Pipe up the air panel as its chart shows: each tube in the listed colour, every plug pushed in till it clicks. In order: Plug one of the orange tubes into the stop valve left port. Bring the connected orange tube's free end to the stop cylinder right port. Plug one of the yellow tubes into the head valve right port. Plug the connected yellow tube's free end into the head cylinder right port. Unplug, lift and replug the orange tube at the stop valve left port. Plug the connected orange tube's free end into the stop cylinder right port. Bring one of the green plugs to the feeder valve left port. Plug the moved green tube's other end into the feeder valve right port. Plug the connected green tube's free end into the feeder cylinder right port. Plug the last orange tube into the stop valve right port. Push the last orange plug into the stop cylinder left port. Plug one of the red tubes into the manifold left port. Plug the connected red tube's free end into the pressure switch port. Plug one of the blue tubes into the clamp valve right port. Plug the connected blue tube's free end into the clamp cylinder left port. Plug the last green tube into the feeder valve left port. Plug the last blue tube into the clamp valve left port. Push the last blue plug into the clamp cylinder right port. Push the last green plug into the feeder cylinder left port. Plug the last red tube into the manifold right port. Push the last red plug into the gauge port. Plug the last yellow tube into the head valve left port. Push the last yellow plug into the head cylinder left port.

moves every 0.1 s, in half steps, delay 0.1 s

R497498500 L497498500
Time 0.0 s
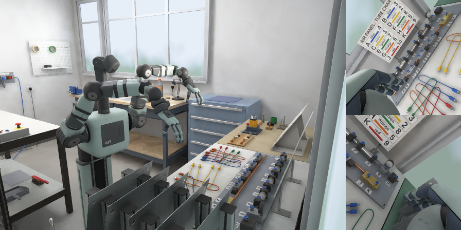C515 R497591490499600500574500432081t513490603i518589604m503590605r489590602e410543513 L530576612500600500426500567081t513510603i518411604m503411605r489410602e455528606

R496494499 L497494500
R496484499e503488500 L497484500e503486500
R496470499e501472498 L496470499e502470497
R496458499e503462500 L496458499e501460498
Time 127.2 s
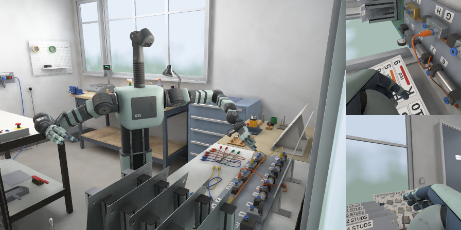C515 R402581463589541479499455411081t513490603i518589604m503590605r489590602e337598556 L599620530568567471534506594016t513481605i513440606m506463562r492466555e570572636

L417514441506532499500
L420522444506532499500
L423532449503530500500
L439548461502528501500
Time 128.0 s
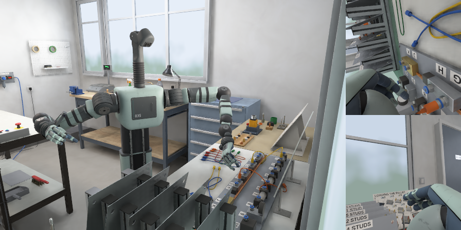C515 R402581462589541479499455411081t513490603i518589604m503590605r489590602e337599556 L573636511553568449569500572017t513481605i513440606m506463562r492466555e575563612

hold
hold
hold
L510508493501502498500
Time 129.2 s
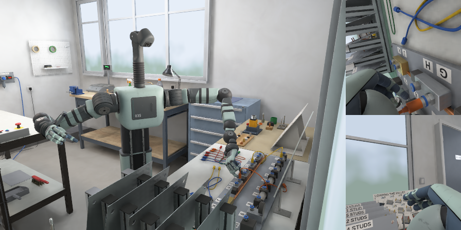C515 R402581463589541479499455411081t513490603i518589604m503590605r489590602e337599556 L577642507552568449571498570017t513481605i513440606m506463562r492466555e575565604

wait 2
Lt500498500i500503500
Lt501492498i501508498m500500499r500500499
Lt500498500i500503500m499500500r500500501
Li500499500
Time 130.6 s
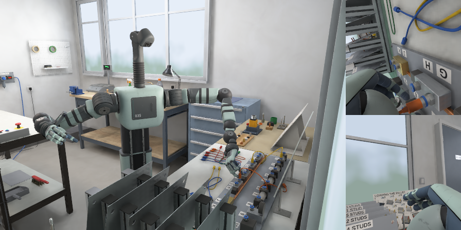C515 R402581463589541479499455411081t513490603i518589604m503590605r489590602e337599556 L577642507552568449571498570013t513479605i513442605m505463562r492466556e575565604

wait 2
Lt500496500i500503500m501500500
Lt500494500i500504500
Li500505500
Lt500495500i500505500
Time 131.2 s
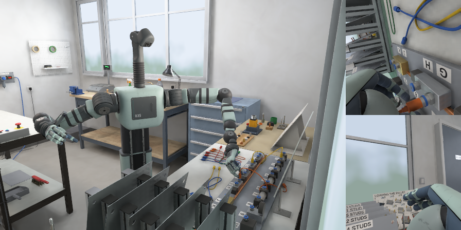C515 R402581463589541479499455411081t513490603i518589604m503590605r489590602e337599556 L577642507552568449571498570009t513476605i513444605m505463562r492466556e575565604

Lt500500499i500505500
Lt500501500i500505500
Li501505500
Lt500497499i500502499
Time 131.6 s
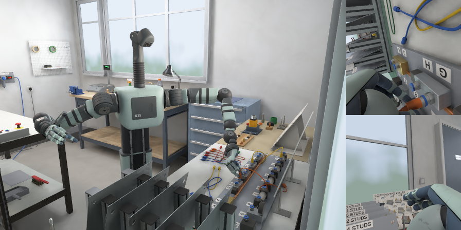C515 R402581463589541479499455411081t513490603i518589604m503590605r489590602e337599556 L577642507552568449571498570005t513475604i513450606m506463562r492466556e575565604

Lt501492498i501506497m500500499r500500498
Lt501488497i502510496m500500497
Lr500500497
Lm500500497
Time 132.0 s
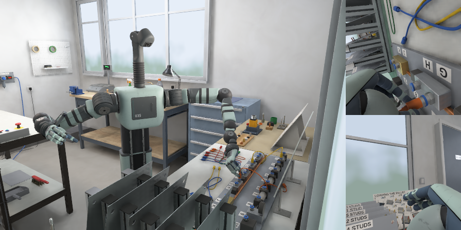C515 R402581463589541479499455411081t513490603i518589604m503590605r489590602e337599556 L578642507552568449571498570003t513473604i514451605m506463561r492466554e575565604

Lt500489497i501511496m500500497r500500498
Lt501489497r500500498
Lm500500497r500500498
Lt501489496r500500498
Lt501488496m500500497r500500498
Lr500500498
hold
L499496502t502483494i503517493m500499498r500499498
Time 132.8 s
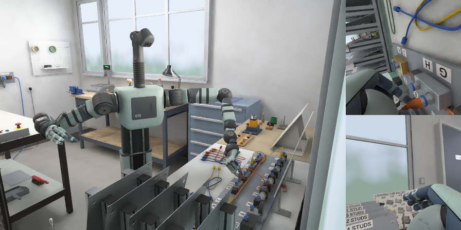C515 R402581463589541479499455411081t513490603i518589604m503590605r489590602e337599556 L578642507552568449571498570003t513473604i513452605m506463554r492466549e575565604

L499492502t502481493i504519492
L499488502t502480492i504520491e501504508
L499484504r500499499e501504508
L499480504t501479492
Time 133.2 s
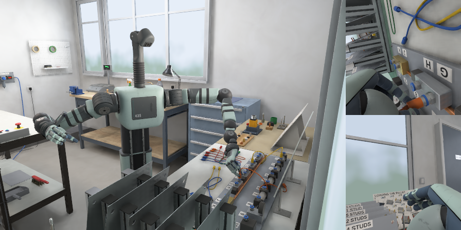C515 R402581462589541479499455411081t513490603i518589604m503590605r489590602e337599556 L578642507552569449571498570003t514473604i513452605m506462553r492465548e575565604

L497476500r500499499
L497476500
L496480505
L499490504
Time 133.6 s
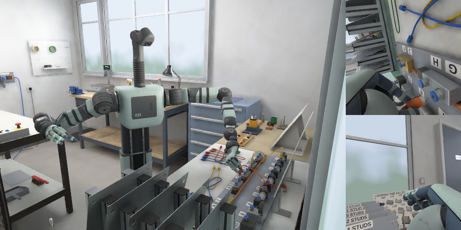C515 R402581463589541479499455411081t513490603i518589604m503590605r489590602e337598556 L577637507552568448571499570002t513472604i513452605m506462553r492464547e575564607

L502492501
L502494501
hold
hold
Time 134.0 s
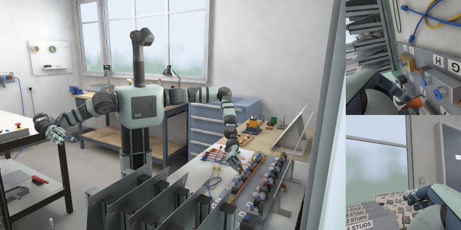C515 R402581462589541479499455411081t513490603i518589604m503590605r489590602e337598556 L578636507552568449571498570002t513472604i513452605m506462553r492464546e575563607

L498498503
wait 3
Lt501481493i504518492
hold
Lt500482494i503517493
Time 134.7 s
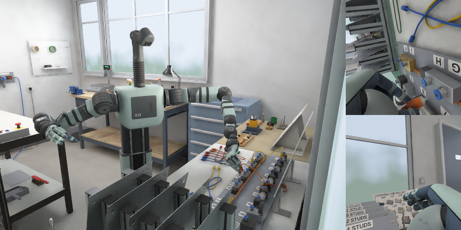C515 R402581463589541479499455411081t513490603i518589604m503590605r489590602e337598556 L577636507552568449571498570002t513472604i513452605m506462553r492464546e575563607

Li503516493
Lt501483494
hold
hold
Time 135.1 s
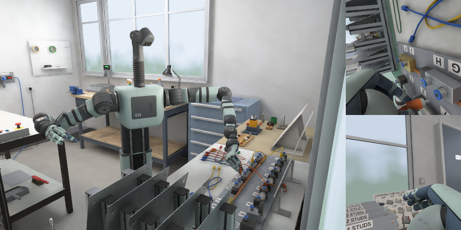C515 R402581463589541479499455411081t513490603i518589604m503590605r489590602e337598556 L577636507552568449571498570002t511472604i513452605m506462553r492464546e575563607

hold
hold
L500484503
L499468502t504484494
L494450498
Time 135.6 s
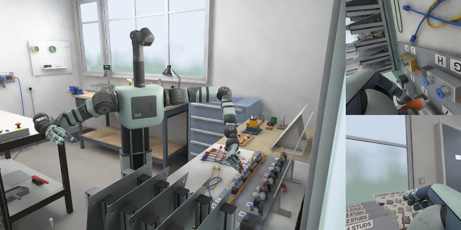C515 R402581462589541479499455411081t513490603i518589604m503590605r489590602e337598556 L578634507552568449571499570002t511472604i514452605m506462553r492464546e575563608

L489436492
L477432477
L464434462
L450440450
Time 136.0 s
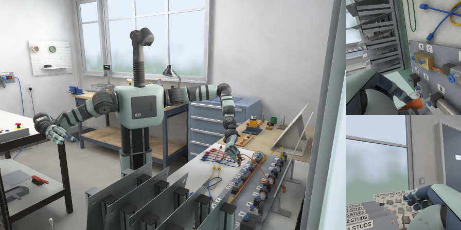C515 R402581463589541479499455411081t513490603i518589604m503590605r489590602e337598556 L573619502552568449571499570003t512473604i514452605m506462553r492464546e574556606

L442446448
L440442457
L442436471
L449440484
